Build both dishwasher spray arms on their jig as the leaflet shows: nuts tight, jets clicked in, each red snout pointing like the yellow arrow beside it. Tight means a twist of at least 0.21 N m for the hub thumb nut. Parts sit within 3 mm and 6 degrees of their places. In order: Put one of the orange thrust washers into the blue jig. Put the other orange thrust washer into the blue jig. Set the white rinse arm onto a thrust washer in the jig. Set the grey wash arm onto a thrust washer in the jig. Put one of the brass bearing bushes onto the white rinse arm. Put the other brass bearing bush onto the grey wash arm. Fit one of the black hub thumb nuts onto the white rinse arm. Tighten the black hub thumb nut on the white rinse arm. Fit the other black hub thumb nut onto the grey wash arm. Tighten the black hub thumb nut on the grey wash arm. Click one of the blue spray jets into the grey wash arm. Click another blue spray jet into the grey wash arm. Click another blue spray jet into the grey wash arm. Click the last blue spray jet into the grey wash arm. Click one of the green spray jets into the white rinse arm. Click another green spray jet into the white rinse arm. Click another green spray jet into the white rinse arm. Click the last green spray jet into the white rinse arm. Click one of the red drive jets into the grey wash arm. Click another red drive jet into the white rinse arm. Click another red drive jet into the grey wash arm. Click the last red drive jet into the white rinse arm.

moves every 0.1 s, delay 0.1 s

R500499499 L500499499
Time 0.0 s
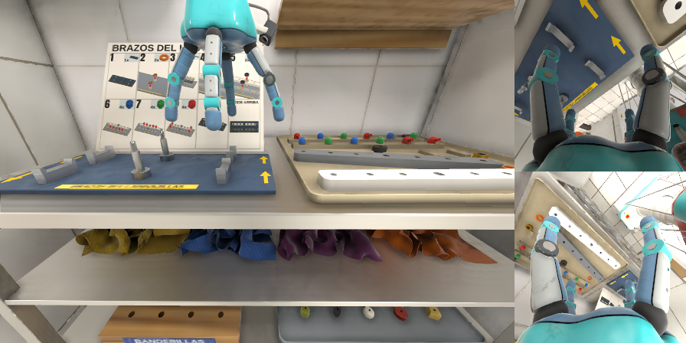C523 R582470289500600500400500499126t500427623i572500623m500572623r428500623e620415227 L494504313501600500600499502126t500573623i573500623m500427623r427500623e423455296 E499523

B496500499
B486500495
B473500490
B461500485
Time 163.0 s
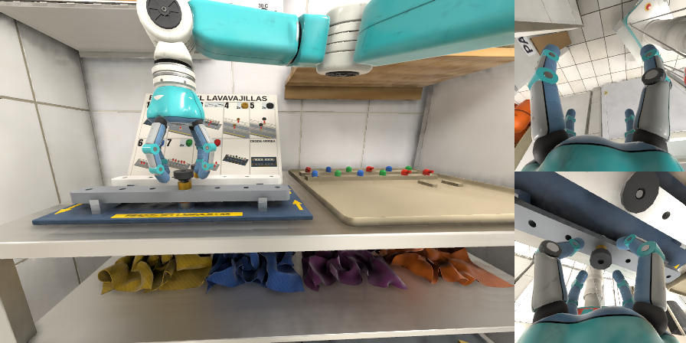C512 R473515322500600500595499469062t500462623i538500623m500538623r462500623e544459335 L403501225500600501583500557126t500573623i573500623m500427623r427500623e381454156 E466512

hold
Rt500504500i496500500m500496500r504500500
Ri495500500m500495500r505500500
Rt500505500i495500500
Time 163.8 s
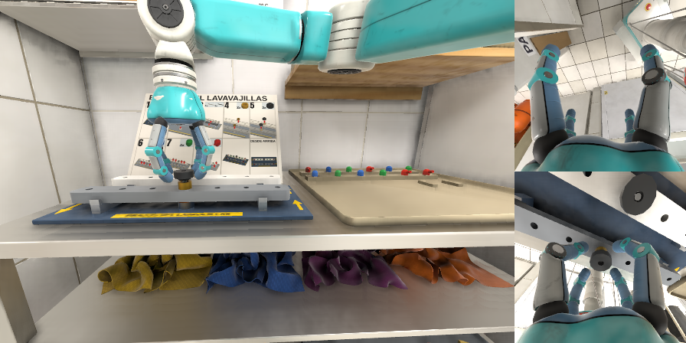C512 R473515322500600500595500469046t500471623i530500623m500530623r470500623e544460335 L403501225500600501583500556126t500573623i573500623m500427623r427500623e381454156 E466512

Rt500504500i495500500m500495500r505500500
Rt500504500i495500500m500495500r505500500
Rt500504500i495500500m500495500r505500500
Rt500504500i495500500m500495500r505500500
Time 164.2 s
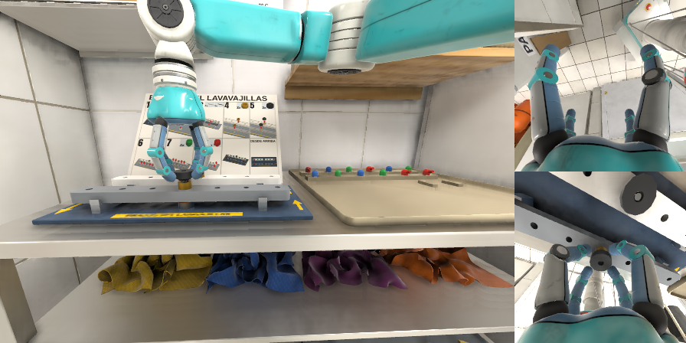C512 R473515322500600500595500469035t500475623i524500623m500524623r475500623e544460335 L403501225500600501583500557126t500573623i573500623m500427623r427500623e381454156 E466512

Rt500504500i495500500m500495500r505500500
Rt500504500i495500500m500495500r505500500
Rt500504500i495500500m500499500r505500500
Rt500504500i500500499r505500500
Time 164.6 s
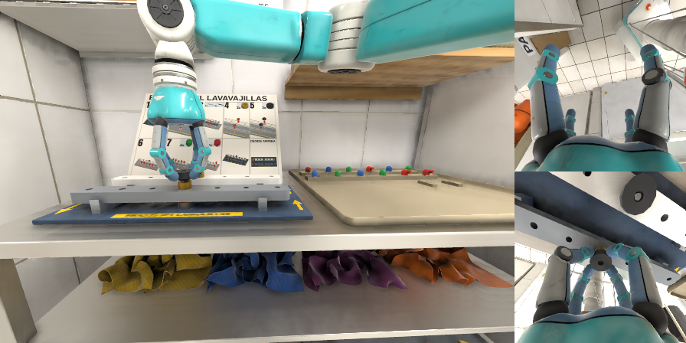C512 R473515322500600500595500469028t500480623i521500624m500521624r480500623e544460335 L403501225500600501583500557126t500573623i573500623m500427623r427500623e381454156 E466512

Rt500502499i496500498m500495498r503500498
Rt500505497i489500495m500488495r509500495
Rt500507496i486500494m500485494r512500494
Rm500487495
hold
Ri488500495
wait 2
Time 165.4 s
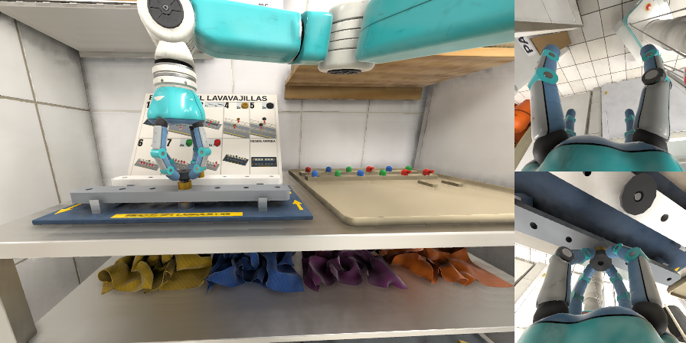C512 R473515322500600500595500469025t500481622i520500623m500520623r481500623e544460335 L403501225500600501583500557126t500573623i573500623m500427623r427500623e381454156 E466512

R500499499
R500499499500504500500
R500499499500523500500
R500499499500543500500t500508497i486500494m500486494r512500495e501495499
R500499499500552500500t500507497i487500495m500487494
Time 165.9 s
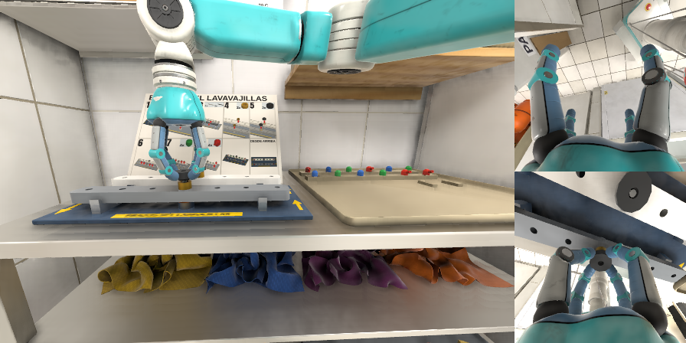C512 R473515322500600500590500455025t500481622i520500623m500520623r481500623e544459335 L403501225500600501583500557126t500573623i573500623m500427623r427500623e381454156 E466512

R500499499500553500500t500508496i485500493m500485493r513500494e500493498
R500499499500554500500t500509495i483500492m500484492r515500493
R500499499500555501500t500510496m500483492
R500499499499554501500e501492498
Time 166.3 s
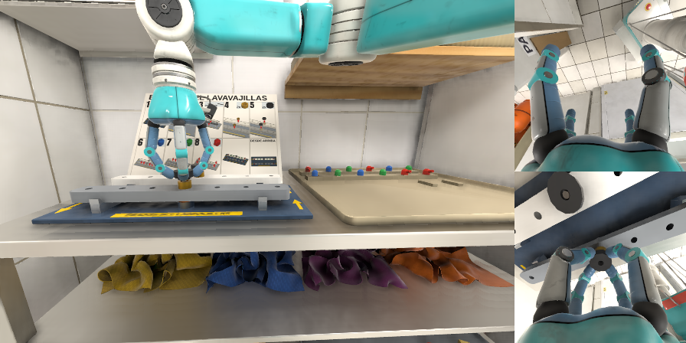C512 R473515322500600500521500402025t500481622i520500623m500519623r482500622e544456334 L403500225500600501583500556126t500573623i573500623m500427623r427500623e381454156 E466512

R500499499499554500500
R500499499499554500500t500510495
R500499499500554500500e500491497
R500499499500554500500
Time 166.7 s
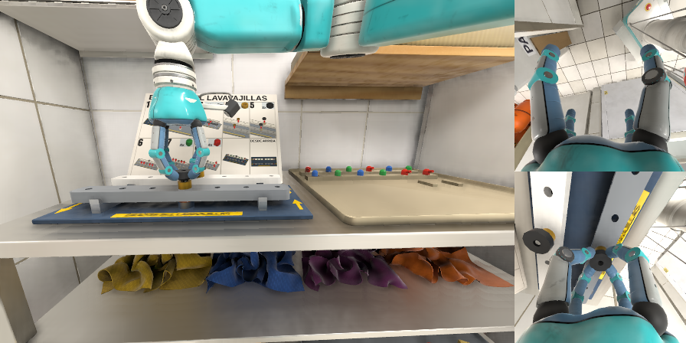C512 R473515322500600500444500417024t500481622i519500623m500519623r482500623e544452333 L403500225500600501583500557126t500573623i573500623m500427623r427500623e381454156 E466512

R500499498500554500500
R500499499499553501500
R499498499499553501500e499492497
R499498498500554500500
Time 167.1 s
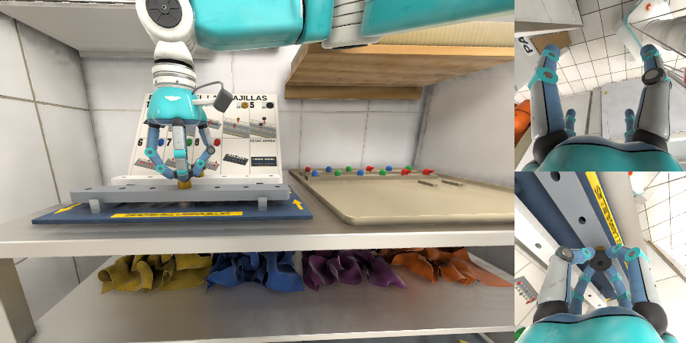C512 R473515322500600500403500474024t500481622i519500623m500519623r482500623e544450332 L403500225500600501583500557126t500573623i573500623m500427623r427500623e381454156 E466512

R499499498500554500500e498489495
R499498499499554501500
R499498499499554501500
R499498499500553501500e498490495
